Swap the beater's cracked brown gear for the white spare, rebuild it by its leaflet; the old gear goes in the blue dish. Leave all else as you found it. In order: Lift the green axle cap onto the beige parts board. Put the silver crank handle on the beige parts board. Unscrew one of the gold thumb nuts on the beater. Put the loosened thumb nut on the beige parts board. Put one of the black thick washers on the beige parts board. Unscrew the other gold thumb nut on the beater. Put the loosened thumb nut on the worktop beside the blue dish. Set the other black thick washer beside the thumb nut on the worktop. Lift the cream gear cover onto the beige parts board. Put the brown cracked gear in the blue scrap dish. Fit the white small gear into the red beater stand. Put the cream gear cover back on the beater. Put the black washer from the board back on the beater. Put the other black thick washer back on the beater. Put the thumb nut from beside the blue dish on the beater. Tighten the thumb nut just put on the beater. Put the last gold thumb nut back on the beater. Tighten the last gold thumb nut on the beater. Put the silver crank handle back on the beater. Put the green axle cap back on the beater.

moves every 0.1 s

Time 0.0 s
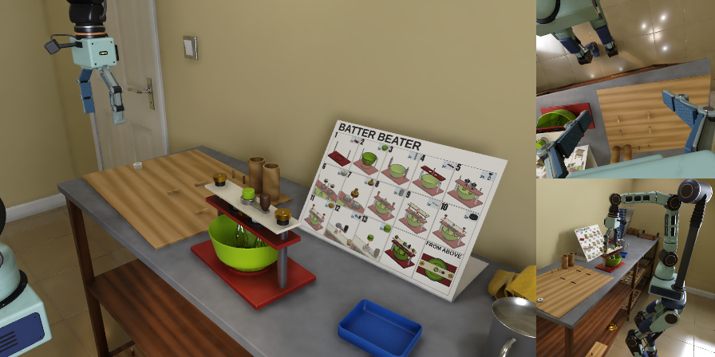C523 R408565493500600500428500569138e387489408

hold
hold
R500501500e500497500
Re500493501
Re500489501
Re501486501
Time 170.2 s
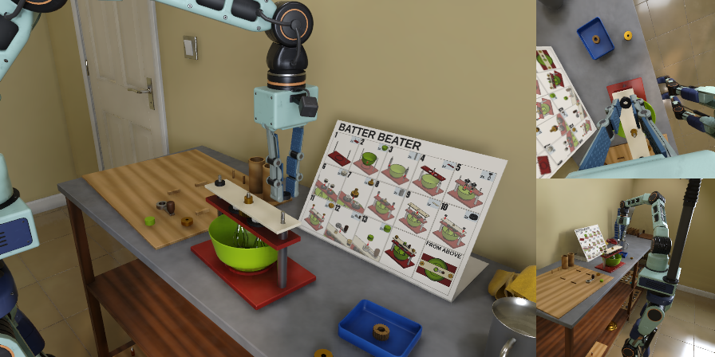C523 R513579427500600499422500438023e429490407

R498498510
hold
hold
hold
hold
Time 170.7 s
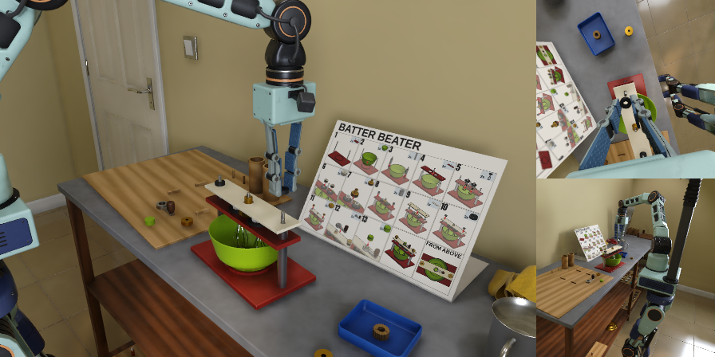C523 R512578429500600500422500438023e429490408

R501511499
R501521498
R501523498
R501517499
R500513500
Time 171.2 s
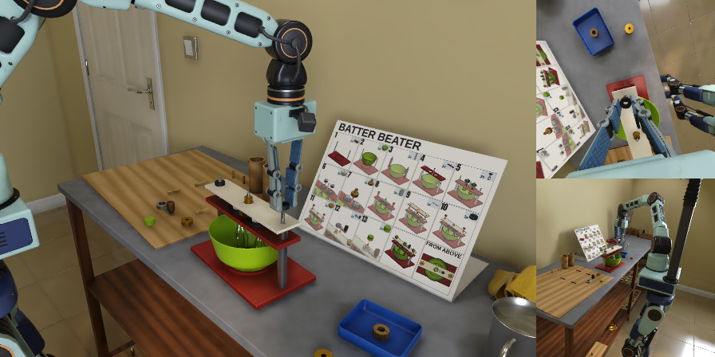C523 R513586429500600500422500438023e431492408

R500511500
R500511500
R500512500
R500512500
R500510500
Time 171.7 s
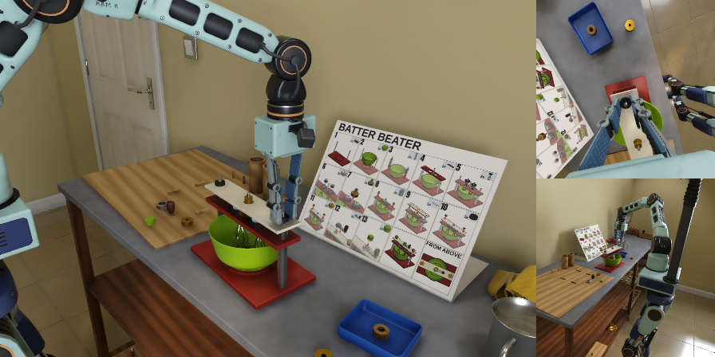C523 R513593429500600500422500438023e433494407

hold
R500502500
hold
hold
R500501500500500500519
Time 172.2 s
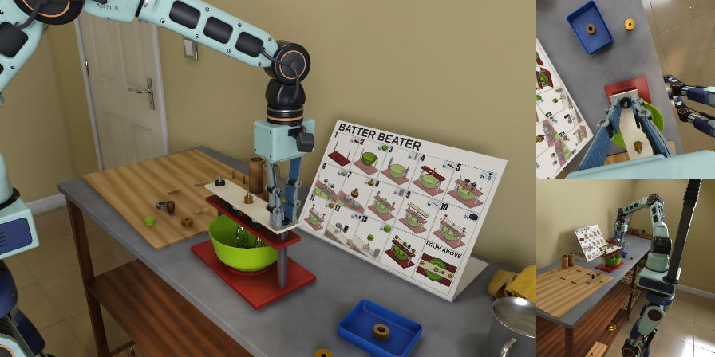C523 R513594429500600500422500438023e433494407

hold
hold
hold
hold
hold
R500494500
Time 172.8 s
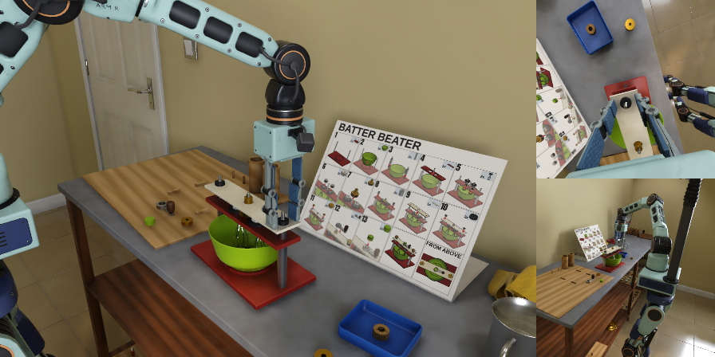C523 R513594429500600500422500438042e433494407

R500481500
R503472491500498500500
R508472475500495500500
R514485461501492500504
R516502454501490501500
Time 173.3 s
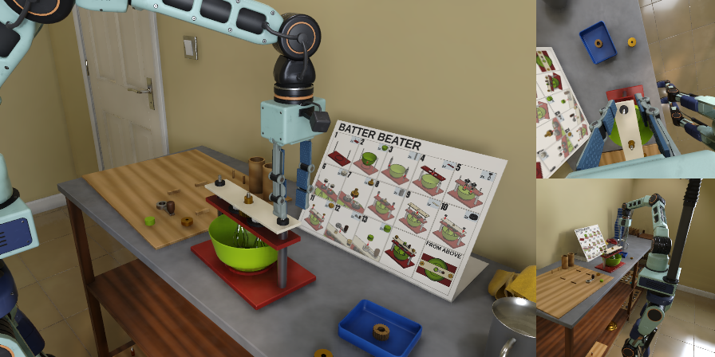C523 R516583419501600500426501433043e432494404

R516519455500490501500e512526478
R514532459499492500500
R512541465499493499500
R511544468500494499500
R511544470500494499500
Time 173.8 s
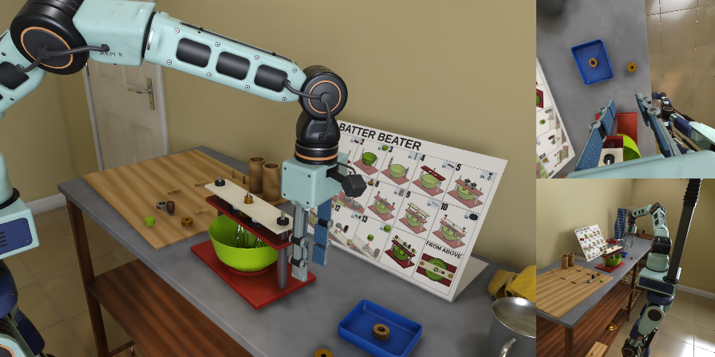C523 R524602397499600500438500422046e439509394

R510545470500494499500
R510544471499494499500
R510543471499494499500
R508537478500495499500
R505528486500497499500
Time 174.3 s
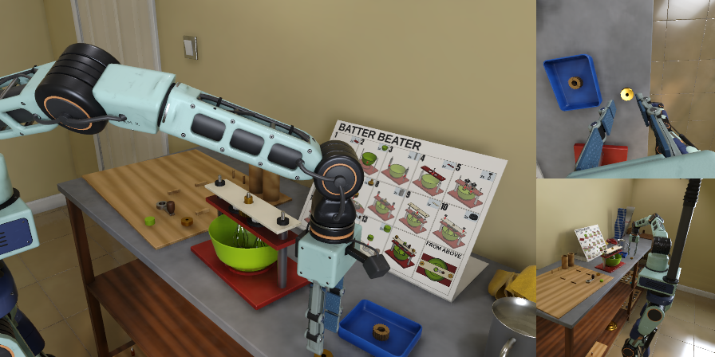C523 R529623383499600501446500416046e445528390

R503515494
R501506498
hold
hold
hold
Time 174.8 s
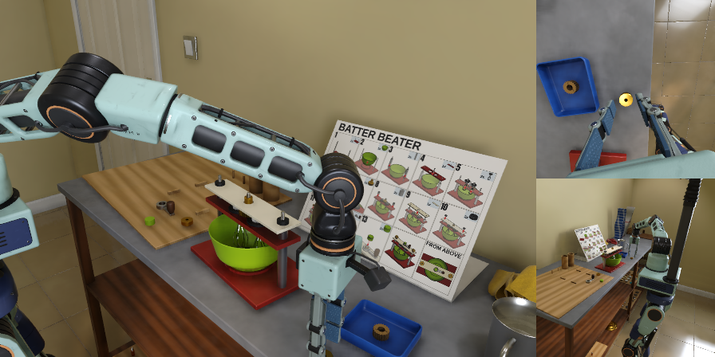C523 R529627382500600500447500415046e446531389

R500505500500509500500
R500511500500516500500
R500515501500512500500
R500515500500505500460
R500510500500501500460
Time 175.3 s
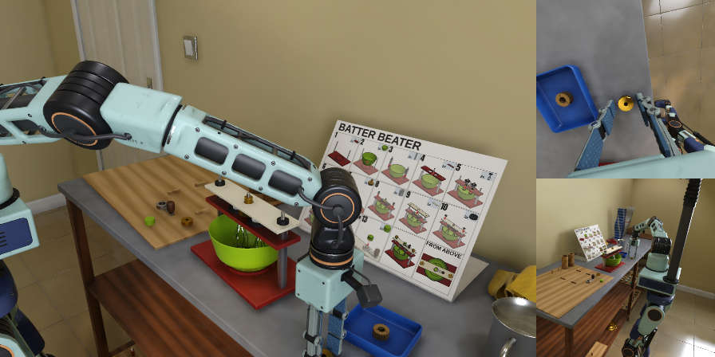C523 R529633382500600500434500425045e447533390

R500503500500500500460
R500499501499500500463
hold
hold
hold
hold
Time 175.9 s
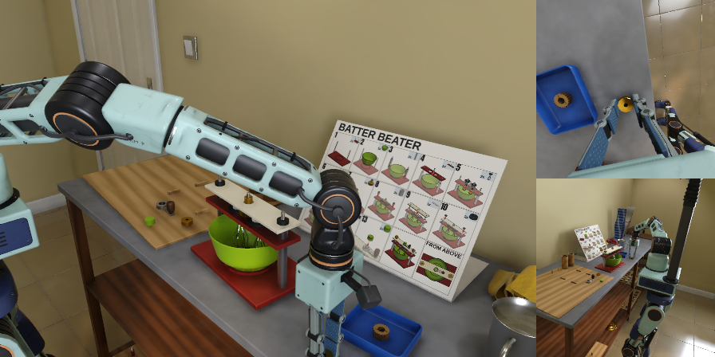C523 R529634382500600499434500425030e447534390

R500494500
R500488500
R500485500
R500486500
R500491500
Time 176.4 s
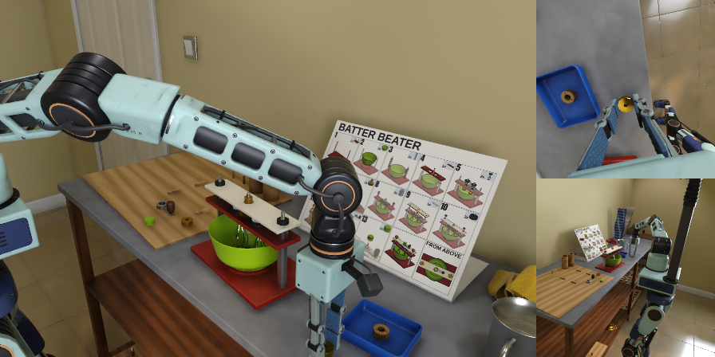C523 R529628382500600499434500425030e446530390

hold
hold
hold
R499489504501498500500
R497477508501495500500
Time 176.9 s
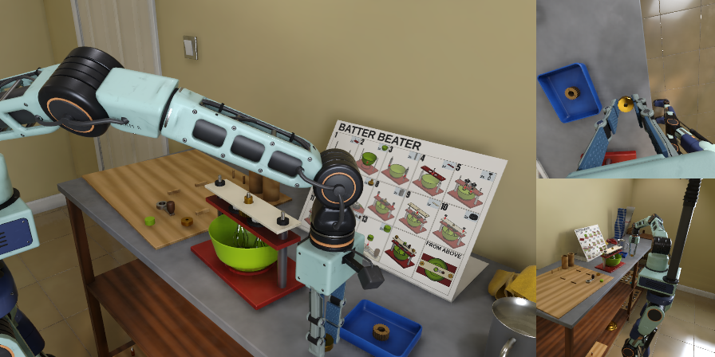C523 R529624383500600500436500424030e446529390

R494466515500491500500
R492461522500488500500e489470502
R491457526500486501500e488470504
R490457527500486501500e489471506
R491457527500486501500
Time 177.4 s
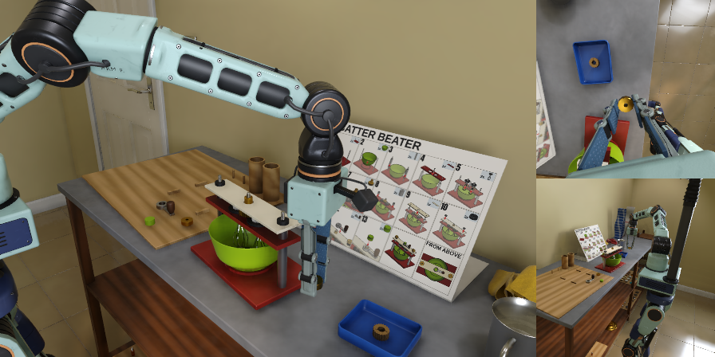C523 R524603396500600499455500411030e440512392

R490457527501486501500
R490458528501486500500
R489460530500485500500
R488466535500482501500
R487472539500480501500
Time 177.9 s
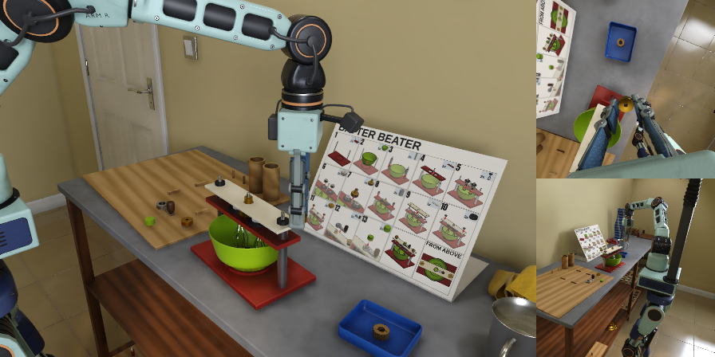C523 R518582412500600500484500401030e433499397

R486479541500478501500
R486484539501479500500
R489490530501484500500
R493493519501489500500
R497497510
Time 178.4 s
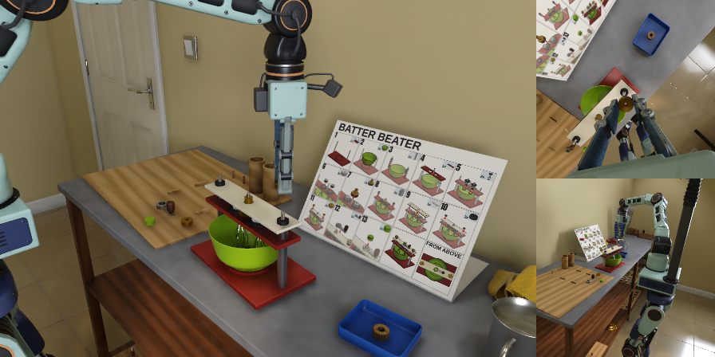C523 R512575428500600500514500401030e430492402

hold
R500500500500500500500
hold
R500501500
R502511500
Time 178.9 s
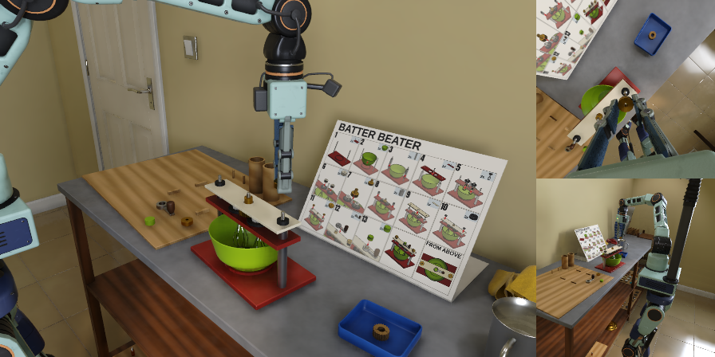C523 R512576429500600500514500401030e430492402

R503522501
R502526501
R500523500e506509495
R500516500500500500500
R500512500
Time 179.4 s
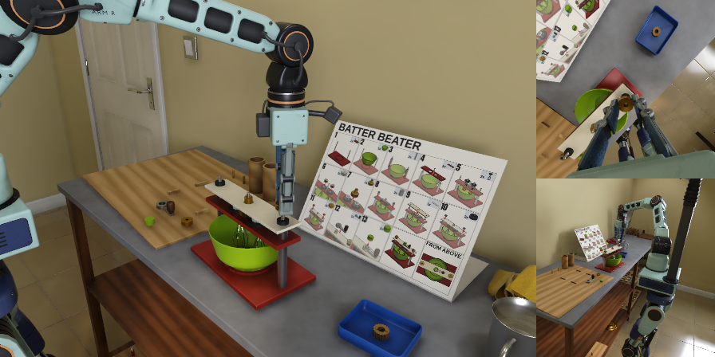C523 R513588429500600500514500401030e433497400

R500511500
R500510500
R500506500
hold
hold
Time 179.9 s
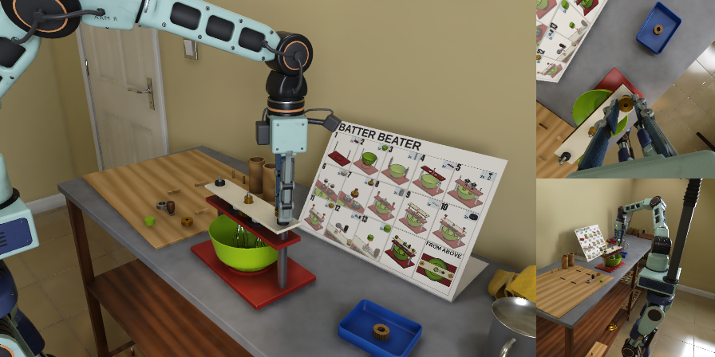C523 R513591429500600500514500401030e434498400

R501502499500523500500
R501502499500546500500
R501502500499556500500
R501502500499557500500
R501502500500557500500
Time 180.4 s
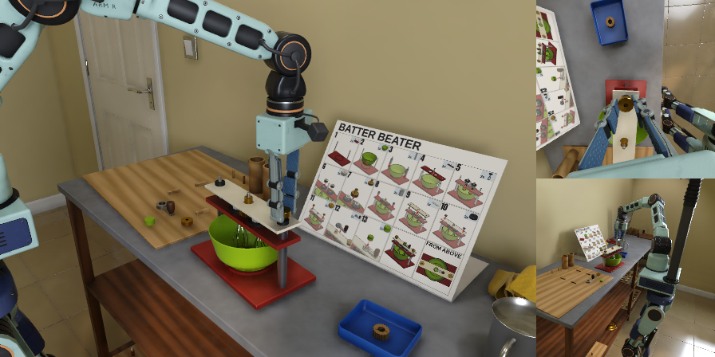C523 R513591429500600500435500424030e433494406

R501502500500556501500
R501502500500555501500e500496512
R501502501499556501500
R501502501499556501500
R501502501500556501500
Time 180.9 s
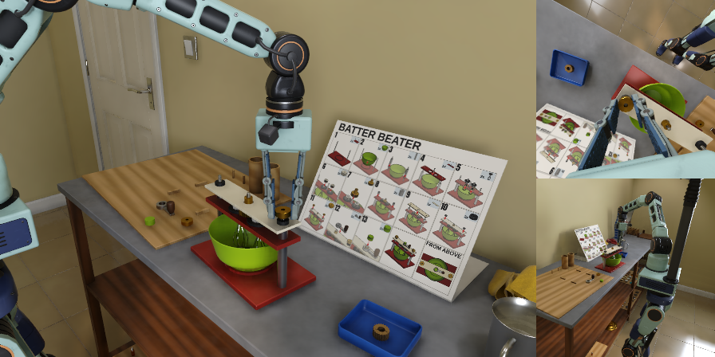C523 R513591429500600500402500518030e432491413

R501502501500557501500
R502501501500555501500
R502501501500556501500e501499511
R502501501500557501500
R502501501500557500500
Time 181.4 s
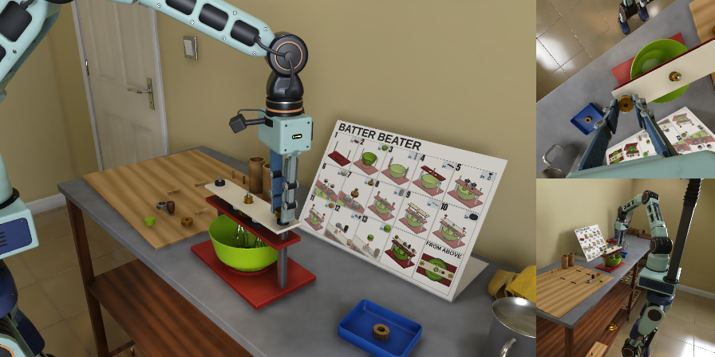C523 R512591429500600500466500594030e431489420

R502501500500556500500
R502501500500555500500
R502501500500556500500
R502501500500556500500
R502501500500557500500
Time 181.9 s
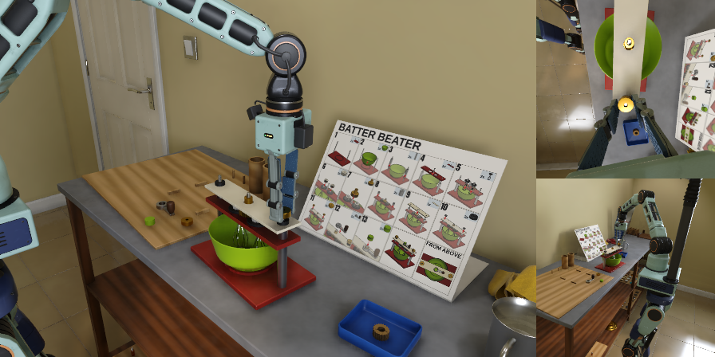C523 R512591429500600500564500577030e431488428

R502501499500557500500
R502501499500556500500
R501501499500556500500e501502511
R501501499500556501500
R501501499500556501500
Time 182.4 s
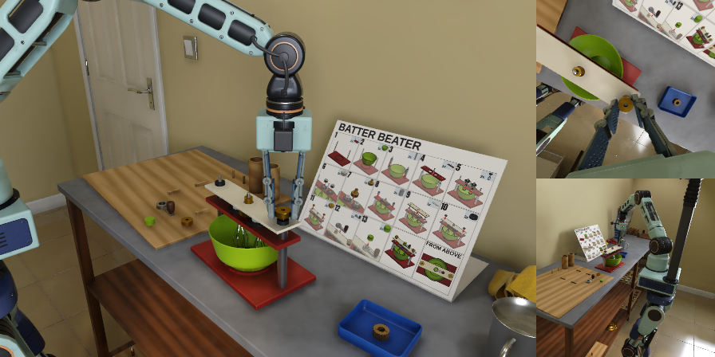C523 R513590429500600501599500485030e431489435

R501501499499557501500
R501501499499557501500
R500501499500557501500
R500501499500556501500
R500501499500553501500e502504511
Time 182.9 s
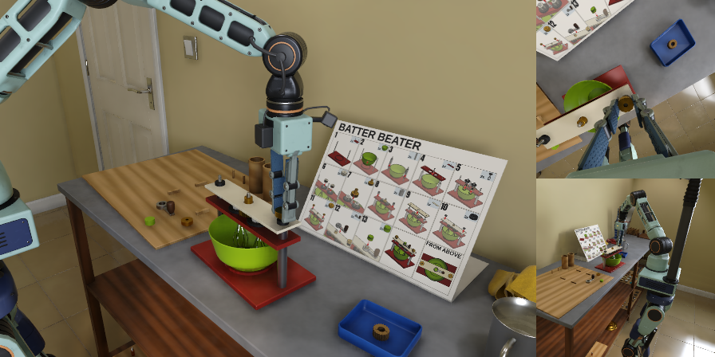C523 R513590429501600500535500406030e431491443

R500501500500541501500
R500501500500528501514
R500501500500514501513
hold
hold
R500499500500500500500
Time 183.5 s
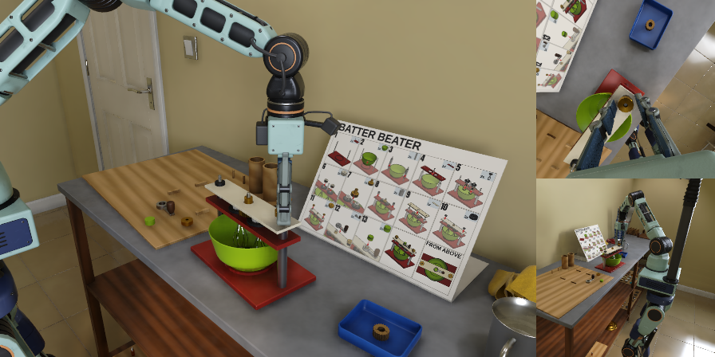C523 R513591429500600500500500400043e432492446

R500500500
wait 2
R500500501500477500500
R499500501500454500500
R499499500500446500500
R500500500501444500500
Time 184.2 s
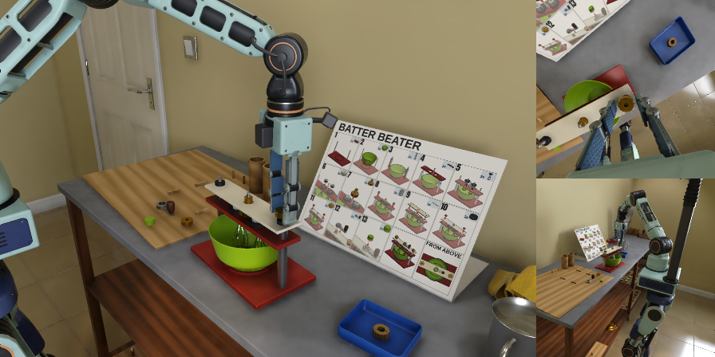C523 R513591429500600499552500414043e431491442

R500500500501444500500
R500500500500445499500
R500499501500444499500e498496484
R500500500501444500500
R500500499501445500500
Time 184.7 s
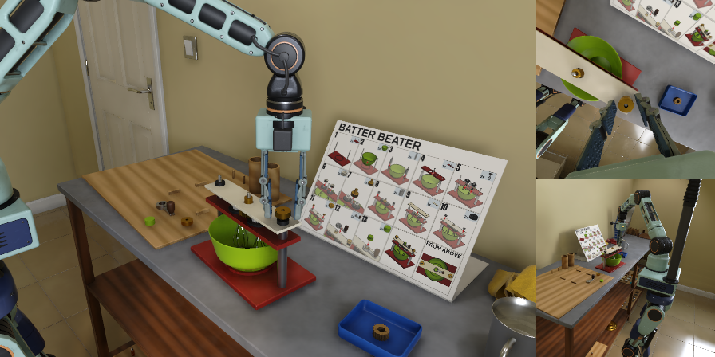C523 R513591429500600500600500502043e431489434

R500500500500445500500
R500500501500445500500
R500500500500445500500
R500500499501445500500
R500499500501444500500
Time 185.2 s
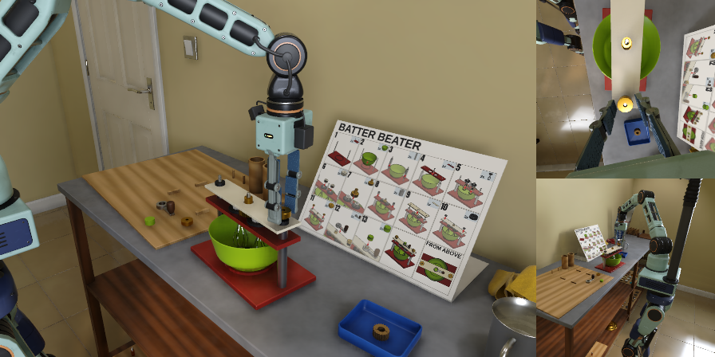C523 R513591429500600500558500582043e431489427

R500500500500444500500
R500500500500445499500
R500500500501445499500e500501483
R500500500500445500500
R500501500500445500500
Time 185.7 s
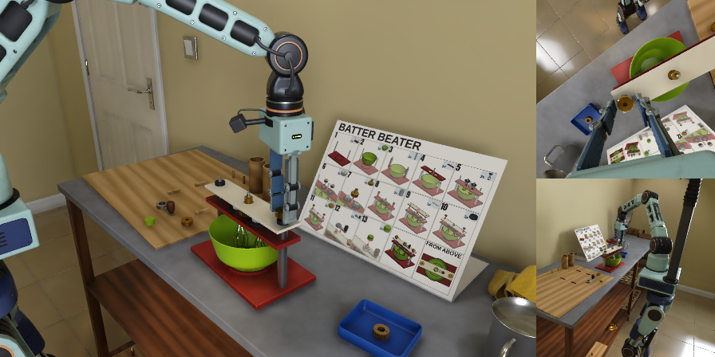C523 R513591429500600500449500586043e431489420

R500501501500445500500
R500500500500445500500
R500499500500445500500
R500500500501445500500e501505483
R500500500501445500500
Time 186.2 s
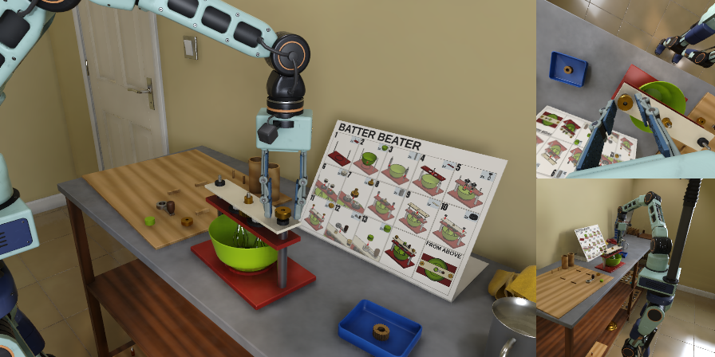C523 R513591429500600500400500500043e432491413

R500500499500444499500
R500500500500445499500
R499500501500444500500
R500500499500446500500
R501500499501445500500
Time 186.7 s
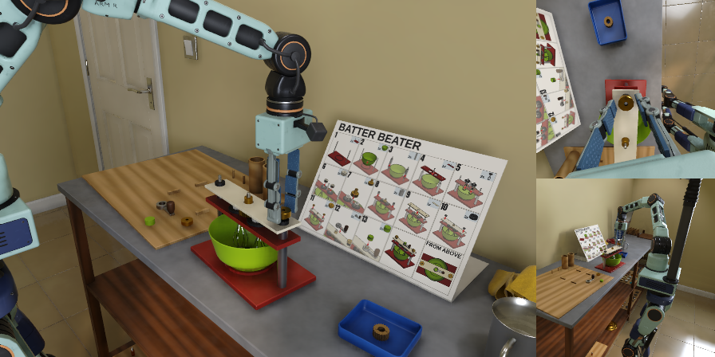C523 R513591429500600500450500414043e432494405

R500500500501447500500e502510484
R500500500500458499500
R500500500500472499460
R500500501500486500460
R500501500500496500460
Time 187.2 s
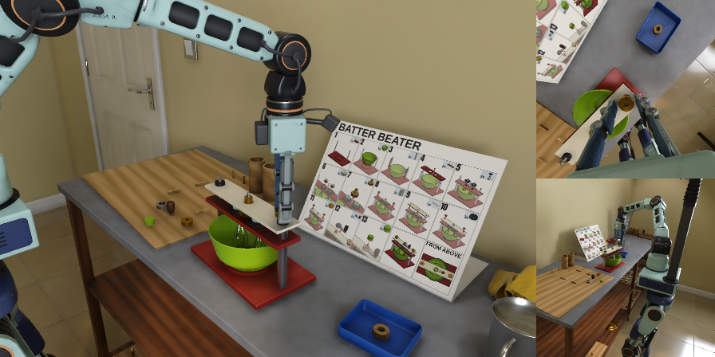C523 R513591429500600500514500401036e433497400

R500500500500500500464
hold
hold
hold
hold
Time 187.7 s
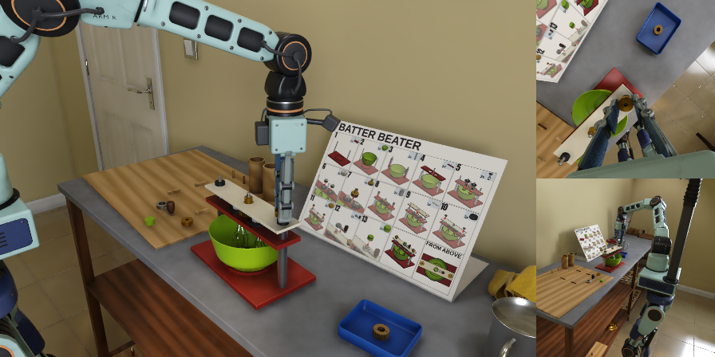C523 R513591429500600500515500401030e433497400

R500500501500523500500
R500500501500547501500
R500500501500555501500
R500500501500555500500
R499500501500555500500e498493511
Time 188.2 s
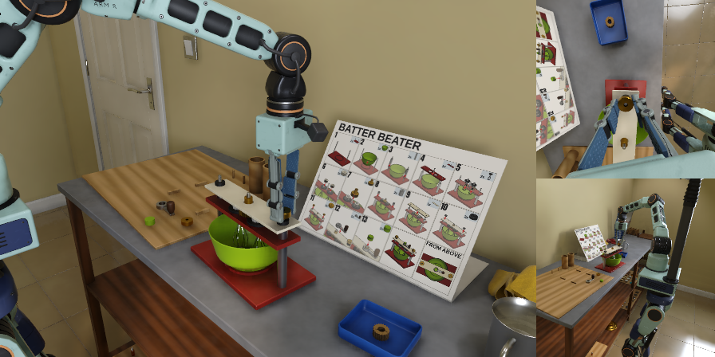C523 R513591429500600500434500424030e432494406

R500500501500556500500
R500500501500555501500
R500500502500555501500
R500500502500556501500
R500500502500555501500
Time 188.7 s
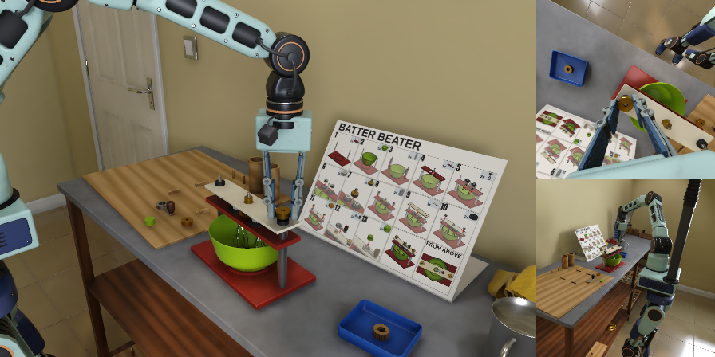C523 R513591429500600501402500519030e432491413

R500500502500555501500
R500500502500555501500
R500500502500556501500e501499512
R500500501500556501500
R500500501500555501500
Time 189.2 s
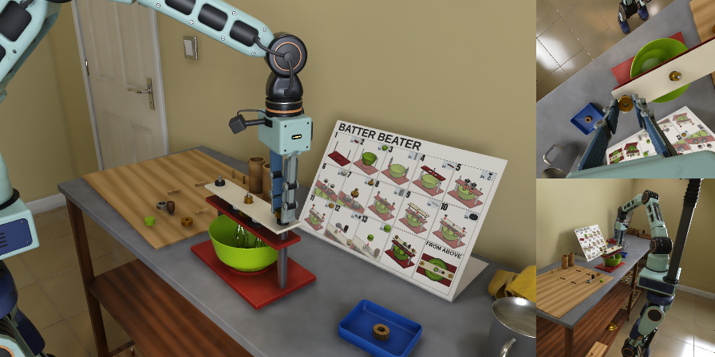C523 R512591429501600500467500594030e431489420

R500500501500556501500
R501500501500555501500
R501500501500555500500
R500500501500555500500
R500500501500555500500
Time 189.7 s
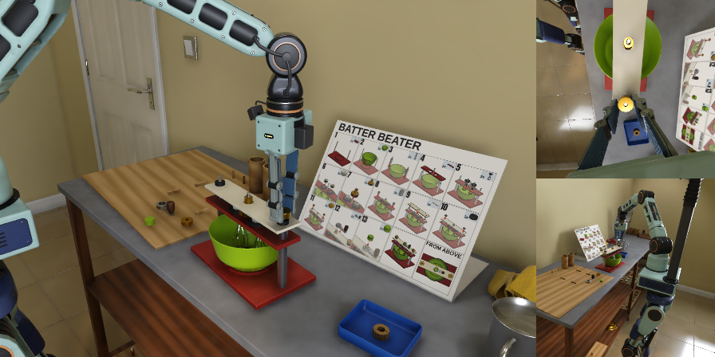C523 R513591429500600500556500583030e431489428

R500500501500556500500e500500510
R500500501500556500500
R500500500500556500500
R500500500500555501500
R500500500500555501500
